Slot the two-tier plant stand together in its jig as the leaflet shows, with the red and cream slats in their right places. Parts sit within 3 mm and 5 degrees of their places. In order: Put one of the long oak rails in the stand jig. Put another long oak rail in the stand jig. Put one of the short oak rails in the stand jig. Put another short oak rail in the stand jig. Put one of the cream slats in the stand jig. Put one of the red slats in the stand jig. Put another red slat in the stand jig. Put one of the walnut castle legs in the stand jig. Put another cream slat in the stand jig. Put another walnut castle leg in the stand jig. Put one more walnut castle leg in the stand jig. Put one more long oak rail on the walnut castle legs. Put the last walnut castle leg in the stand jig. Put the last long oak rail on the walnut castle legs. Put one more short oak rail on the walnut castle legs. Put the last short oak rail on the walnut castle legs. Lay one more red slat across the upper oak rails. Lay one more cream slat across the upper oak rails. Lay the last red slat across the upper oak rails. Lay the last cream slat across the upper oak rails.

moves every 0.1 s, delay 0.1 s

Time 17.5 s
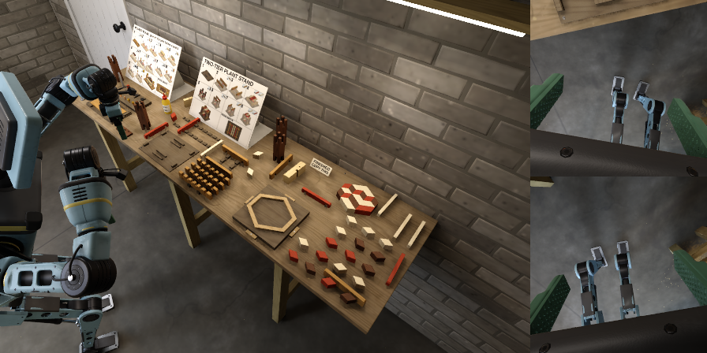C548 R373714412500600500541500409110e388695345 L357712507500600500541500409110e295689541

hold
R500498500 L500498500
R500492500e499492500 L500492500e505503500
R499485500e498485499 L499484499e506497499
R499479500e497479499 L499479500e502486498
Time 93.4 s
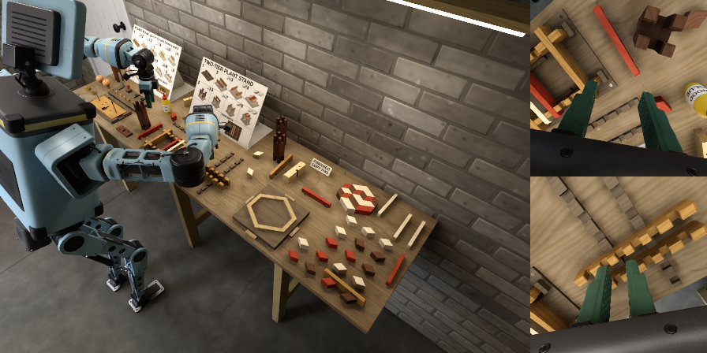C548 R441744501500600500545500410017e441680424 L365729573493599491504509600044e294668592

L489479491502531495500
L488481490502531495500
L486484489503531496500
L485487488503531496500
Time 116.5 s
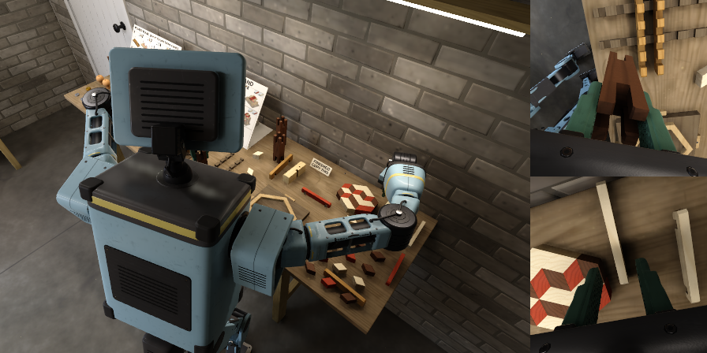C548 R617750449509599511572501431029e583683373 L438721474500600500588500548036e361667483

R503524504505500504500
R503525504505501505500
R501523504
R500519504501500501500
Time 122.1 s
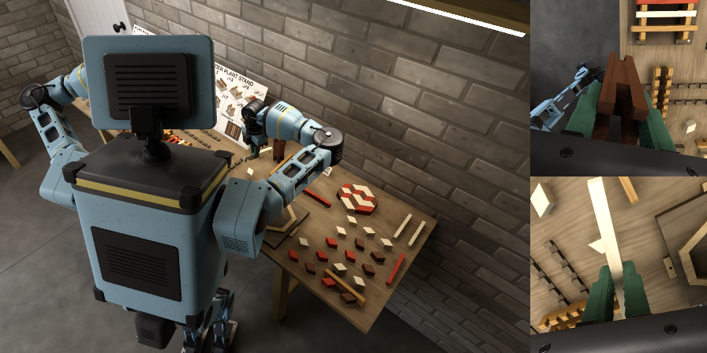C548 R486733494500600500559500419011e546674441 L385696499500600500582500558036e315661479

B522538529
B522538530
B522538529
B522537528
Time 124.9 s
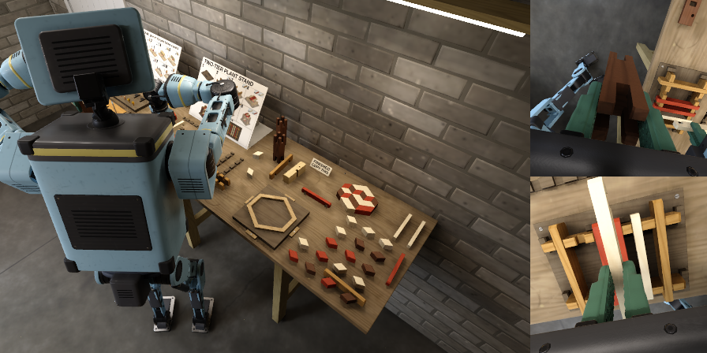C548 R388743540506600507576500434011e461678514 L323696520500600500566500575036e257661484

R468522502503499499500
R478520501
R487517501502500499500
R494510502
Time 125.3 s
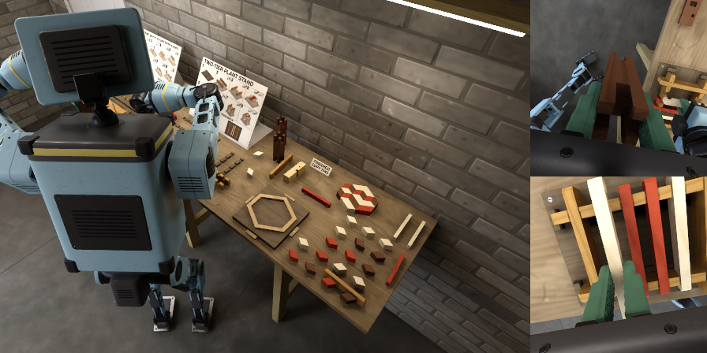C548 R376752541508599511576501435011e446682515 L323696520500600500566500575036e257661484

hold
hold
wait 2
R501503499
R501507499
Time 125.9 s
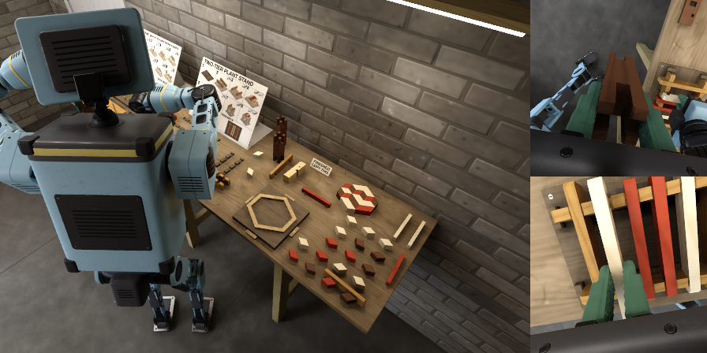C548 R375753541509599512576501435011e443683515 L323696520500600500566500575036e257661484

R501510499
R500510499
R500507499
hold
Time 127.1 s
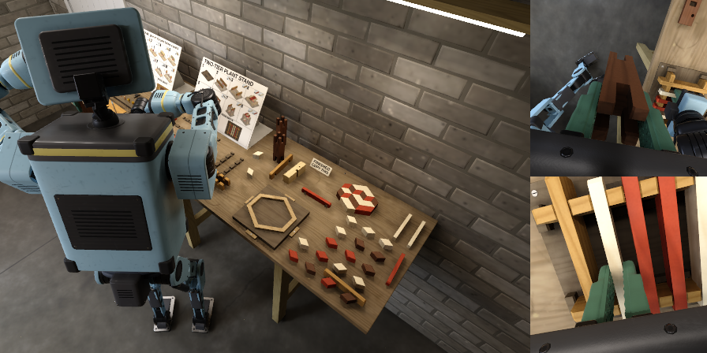C548 R375761541509599512575501434011e442688515 L323696520500600500566500575036e257661484

hold
hold
R500502499499500500514
R500501499499500500506
R500499500
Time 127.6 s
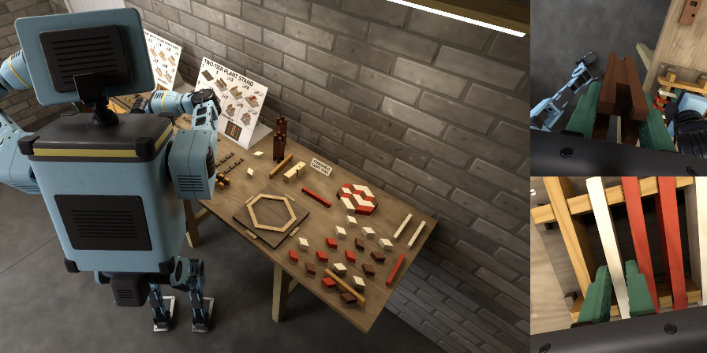C548 R375762541509599511575500434019e442688515 L323696520500600500566500575036e257661484

R500496500
R500487500
R503477499
R515470497
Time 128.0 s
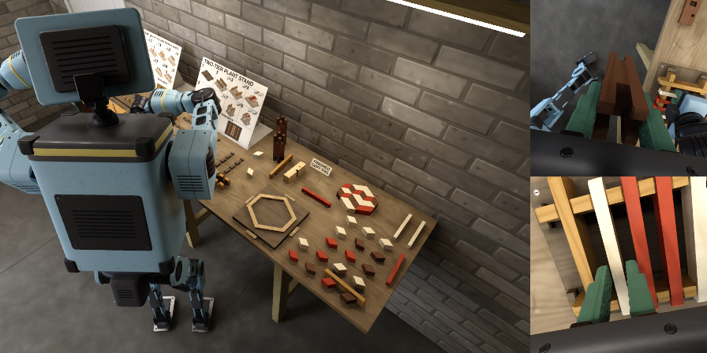C548 R375758541509599511575501434017e443687515 L323696520500600500566500575036e257661484

R528470494
R541471493
R548475492500500500500
R551478494
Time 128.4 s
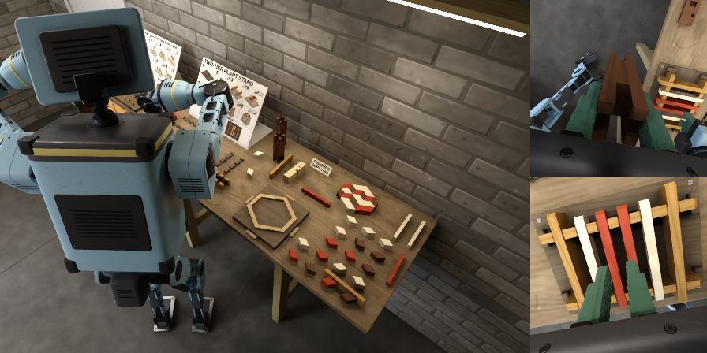C548 R389745538509599511575501434017e455679515 L323696520500600500566500575036e257661484

R553481496
R553483497
R552484497e548487479
R551483498
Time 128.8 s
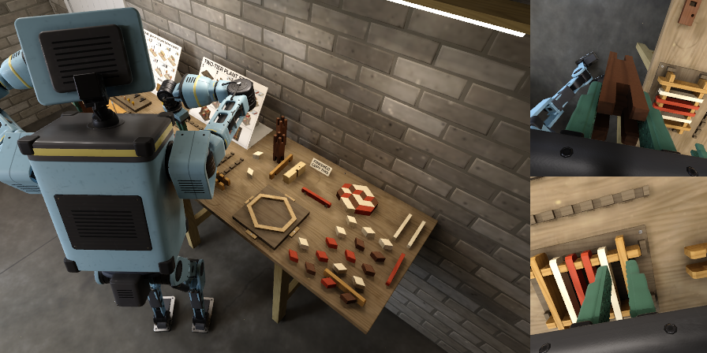C548 R411737537508599512575501434017e477674509 L323696520500600500566500575036e257661484

R551483500
R552485502
R553487502
R553488502500501500500
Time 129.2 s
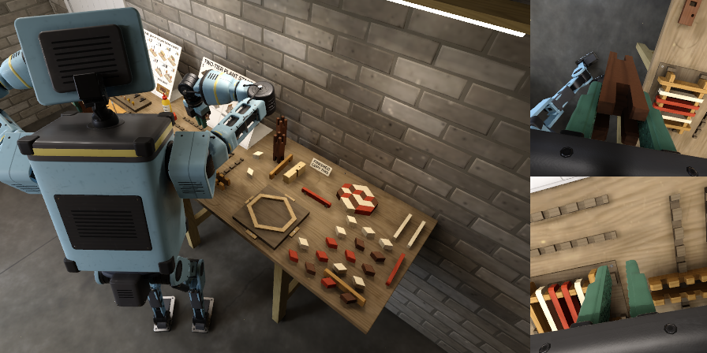C548 R433730537508599511575501434017e496670498 L323696520500600500566500575036e257661484

R553488501499503501500
R553487502498505502500e529498468
R552486504498507502500
R552486505498507502500
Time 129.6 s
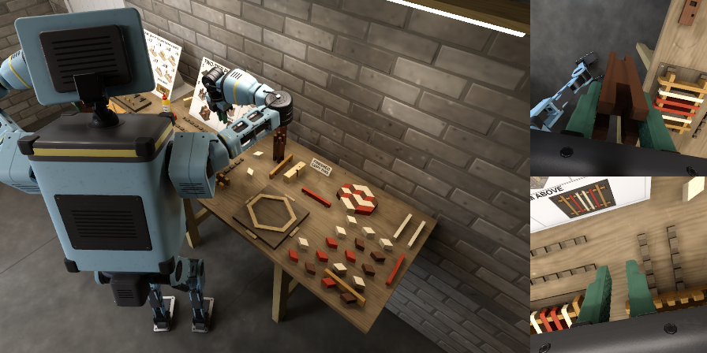C548 R456725538506599509572502430017e510670484 L323696520500600500566500575036e257661484

R552486505498507502500
R552488506498508502500
R552490506498508501500
R551492506498507501500e508498485
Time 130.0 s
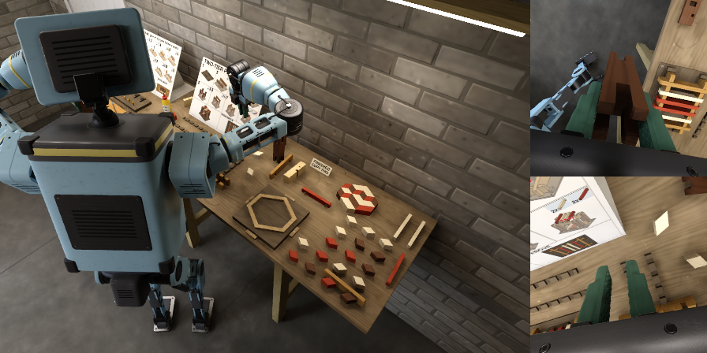C548 R479719540504600506563502423017e518671474 L323696520500600500566500575036e257661484

R551493507498507502500
R551495509498507502500
R550499510498507501500
R545503511498507501500
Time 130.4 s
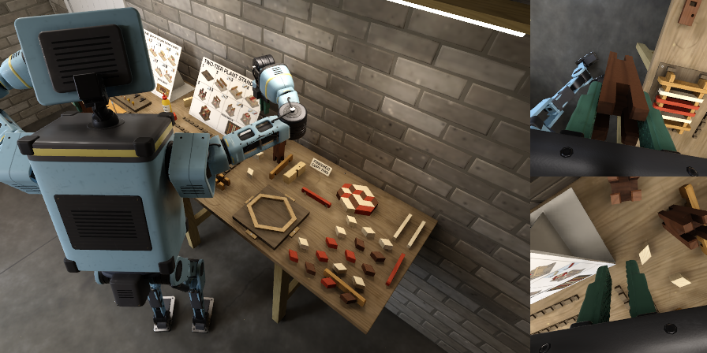C548 R501717543501600502555501417017e521671468 L323696520500600500566500575036e257661484

R539508510499506501500
R528512507499504500500
R517513505499503500500
R507509503
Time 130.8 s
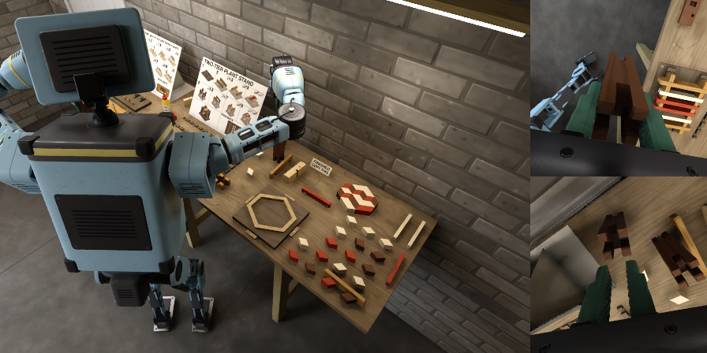C548 R515720547500600500548500412017e520673470 L323696520500600500566500575036e257661484

R502503501
hold
hold
R500500500500500500535
hold
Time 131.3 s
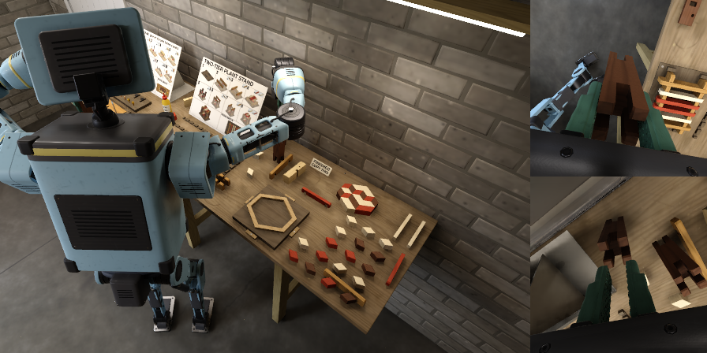C548 R517722547500600500548500412017e520673471 L323696520500600500566500575036e257661484

hold
hold
hold
hold
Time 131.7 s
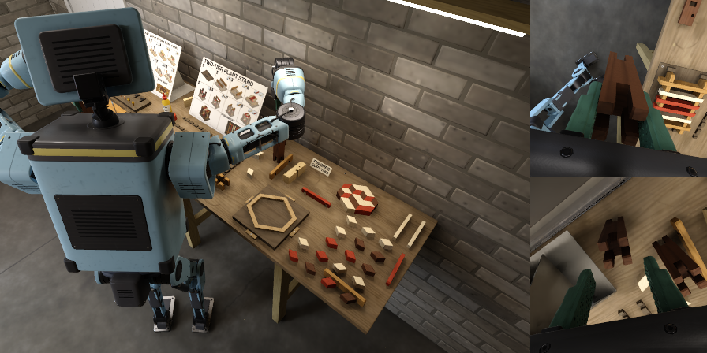C548 R517722547499600500548500412052e520673471 L323696520500600500566500575036e257661484

R500502500
R501511502
R503521504
R503528504500500499500
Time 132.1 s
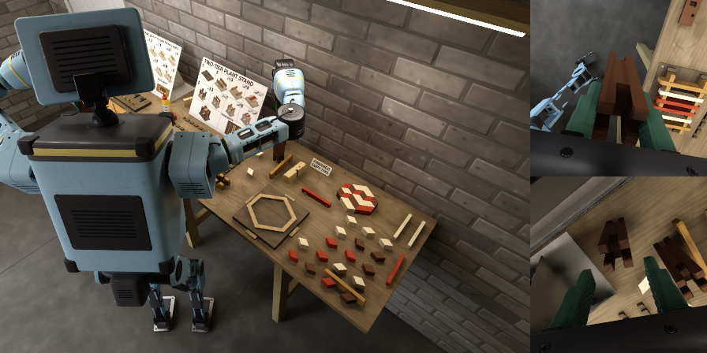C548 R517725548500600500548500412052e520674471 L323696520500600500566500575036e257661484

R503530502
R502528500
R502525500e500504500
R501520500
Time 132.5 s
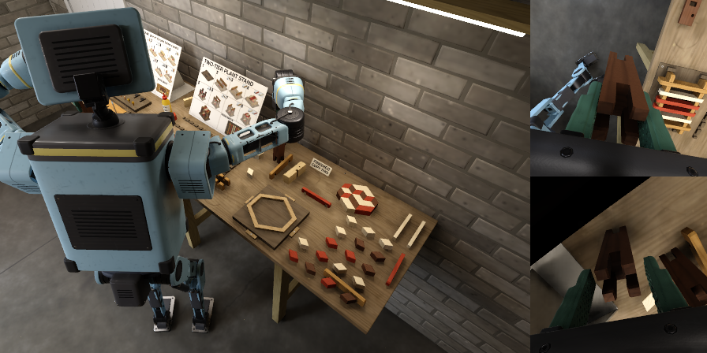C548 R518737549500600499548499412052e520678472 L323696520500600500566500575036e257661484

R501515500
R501508500
R500503500
hold
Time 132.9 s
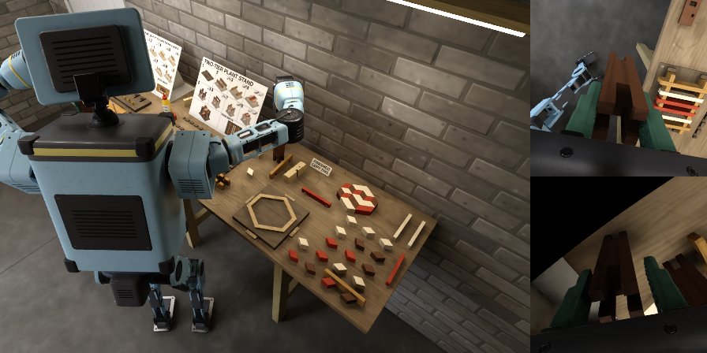C548 R518743549500600500548500412052e520679472 L323696520500600500566500575036e257661484

hold
R499501499501500500500
R498502499501499501500
R498501499
R499500500
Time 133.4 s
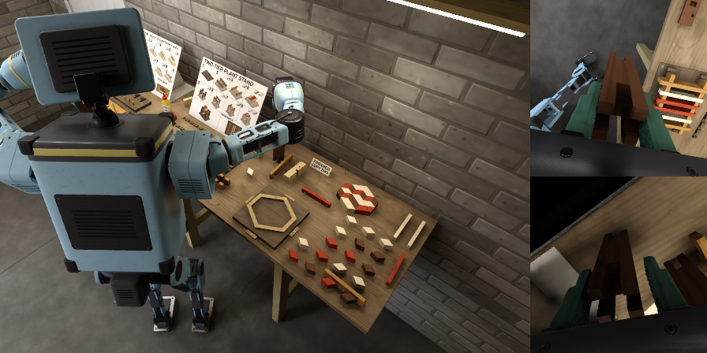C548 R518743549500600501548501412052e520679472 L323696520500600500566500575036e257661484

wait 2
R500500500500500500460
R500500500500500500460
R500500500500500500460
R500500500500500500490
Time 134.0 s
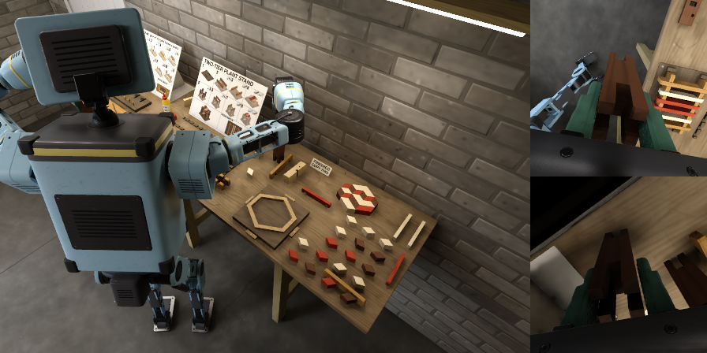C548 R518743549500600501548501412036e520679472 L323696520500600500566500575036e257661484

R500500500500500500490
R500500500500500500490
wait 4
R500487500 L507507505
R498474500 L515514511
R494464495 L521521517
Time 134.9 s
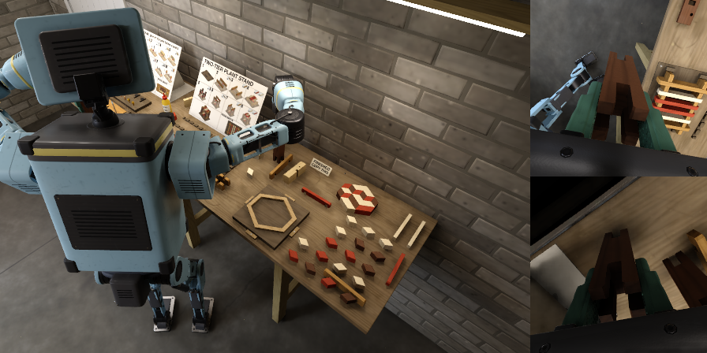C548 R518739549500600501548501412036e520679472 L325698521500600500566500575036e258661485

R489461489 L525525521
R480461483 L529528523
R472465480500497500500 L530529523
R468474482499488500500 L528528521e525507522
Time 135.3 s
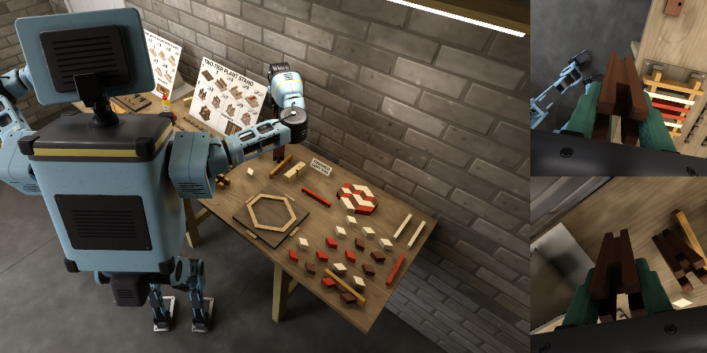C548 R511723543500600501549501413036e522675467 L336709530500600499566500575036e266664495

R465481485499479500500 L526525519e524506519
R459485486499473500500 L522522516e520506515
R452485486500470500500 L517518513501499500500e517507512
R448486489500468500500 L509511507
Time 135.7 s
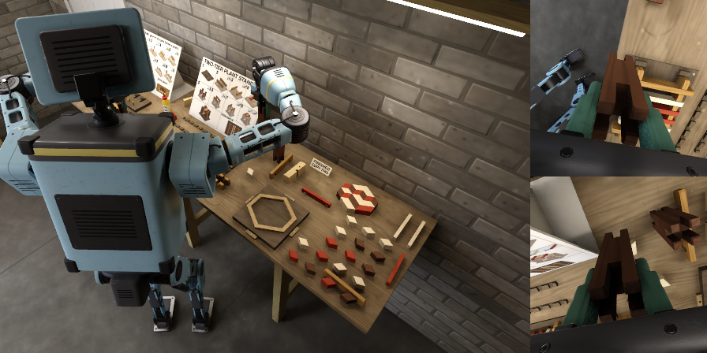C548 R495715537500600501574500433036e523672465 L346719538500600500566500575036e276667504

R448488491499468500500 L503503502
R447492492499468501500e489491519 L500500500
R447497493500468501500e487489520
R447499495500468500500
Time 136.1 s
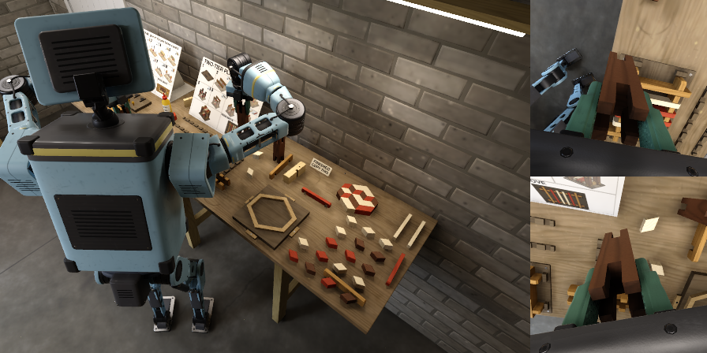C548 R472711533500600500597500474036e519669471 L348721539500600500566500576036e278668505

R446501497500468500500
R446503498500468500500
R448504499500468500500
R450505500500469501500e473496529
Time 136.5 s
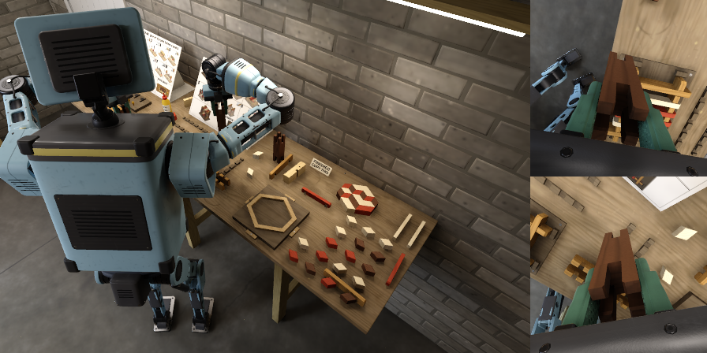C548 R449712531501600501597499522036e511666482 L348721539500600500566500576036e278668505

R452507502500469501500e472498528
R455509504500470500500e471500527
R457513505500472500500e469503526
R458515506500480500500e468504524
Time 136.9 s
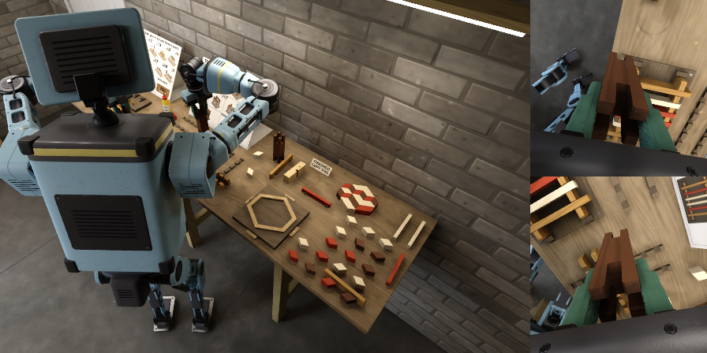C548 R429715532500600500578500563036e499666495 L348721539500600500566500576036e278668505

R459517506500487500500e468506522
R463521506500494500500e470509520
R470523507e476510515
R481523505
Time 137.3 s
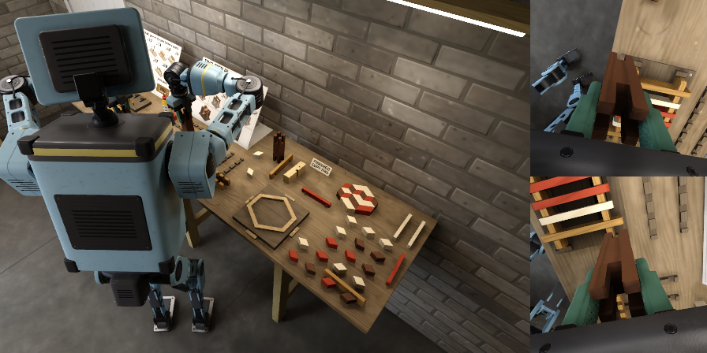C548 R412724535500600500566500575036e485668505 L348721539500600500566500576036e278668505

R490518502
R497513499
R500504500
hold
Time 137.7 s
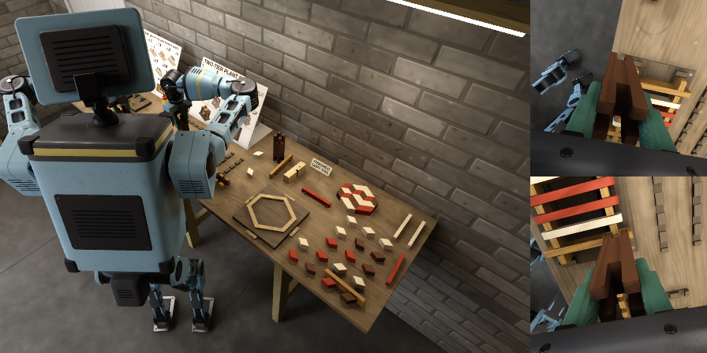C548 R408730536500600500566500575036e480672508 L348721539500600500566500576036e278668505

hold
R498502500
R496504500
R497504499
hold
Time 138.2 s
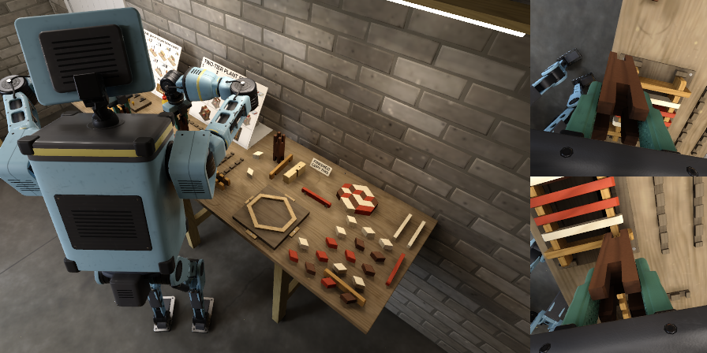C548 R408731536500600500566500575036e480673508 L348721539500600500566500576036e278668505

hold
hold
hold
R499501500
R499504500
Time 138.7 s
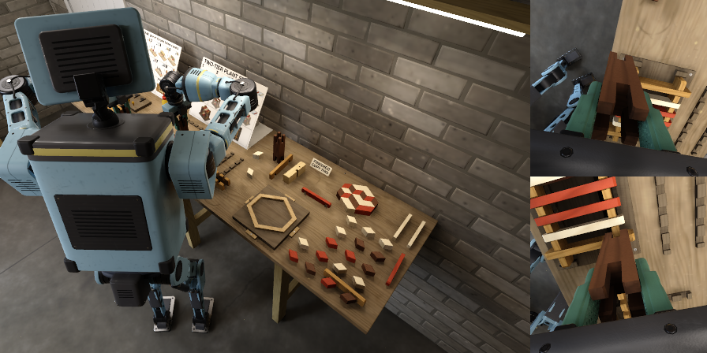C548 R407732535500600500566500575036e479673508 L348721539500600500566500576036e278668505

R499507501
R499509501
hold
hold
